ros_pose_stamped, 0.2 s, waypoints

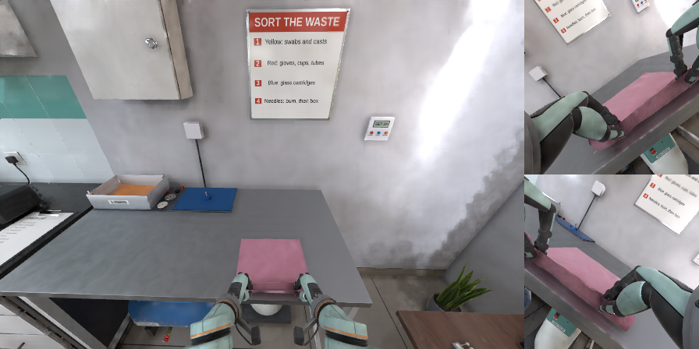R 397 -95 33, 34 27 -90, 93 2 36, 0, tips 13 30 106, 18 41 105, 2 42 107. L 394 48 33, 35 -25 -90, -93 1 -36, 0, tips 13 -30 106, 17 -42 105, 2 -41 106. Base. Head 1 27. Camera 106 2 599, 87 2 -50, 2 -100 0
right_pose: {position: {x: 0.3969, y: -0.0950, z: 0.0332}, orientation: {x: 0.663, y: 0.715, z: 0.219, w: 0.035}}
right_gripper: {position: 0.0000}
right_thumb: {thumb_x: 0.0131, thumb_y: 0.0303, thumb_z: 0.1055}
right_index: {index_x: 0.0185, index_y: 0.0408, index_z: 0.1051}
right_middle: {middle_x: 0.0023, middle_y: 0.0416, middle_z: 0.1068}
left_pose: {position: {x: 0.3945, y: 0.0483, z: 0.0330}, orientation: {x: -0.672, y: 0.708, z: -0.215, w: 0.041}}
left_gripper: {position: 0.0000}
left_thumb: {thumb_x: 0.0134, thumb_y: -0.0299, thumb_z: 0.1059}
left_index: {index_x: 0.0174, index_y: -0.0421, index_z: 0.1054}
left_middle: {middle_x: 0.0019, middle_y: -0.0410, middle_z: 0.1060}
base: {forward: 0.0000, left: 0.0000, turn_left: 0.000}
head: {pan: 0.025, tilt: 0.473}

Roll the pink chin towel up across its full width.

right_pose: {position: {x: 0.4118, y: -0.0966, z: 0.0442}, orientation: {x: 0.692, y: 0.708, z: 0.129, w: -0.051}}
right_gripper: {position: 0.0002}
right_thumb: {thumb_x: 0.0152, thumb_y: 0.0534, thumb_z: 0.0965}
right_index: {index_x: 0.0156, index_y: 0.0265, index_z: 0.0987}
right_middle: {middle_x: 0.0037, middle_y: 0.0341, middle_z: 0.1022}
left_pose: {position: {x: 0.4095, y: 0.0494, z: 0.0436}, orientation: {x: -0.700, y: 0.702, z: -0.127, w: -0.047}}
left_gripper: {position: 0.0004}
left_thumb: {thumb_x: 0.0146, thumb_y: -0.0539, thumb_z: 0.0967}
left_index: {index_x: 0.0161, index_y: -0.0274, index_z: 0.0992}
left_middle: {middle_x: 0.0038, middle_y: -0.0334, middle_z: 0.1017}
base: {forward: -0.0001, left: -0.0006, turn_left: 0.000}
head: {pan: 0.027, tilt: 0.474}
